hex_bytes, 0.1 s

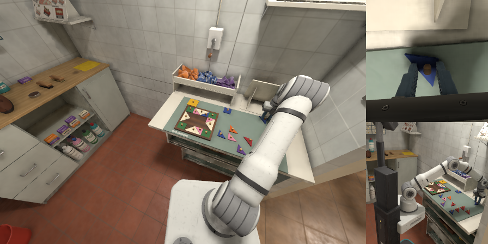R 575 631 570, 0 100 0, 92 0 -38, 29. Base. Camera 662, 0 76 65, 100 0 0

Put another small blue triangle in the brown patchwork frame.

800800800800800800FFF800800800
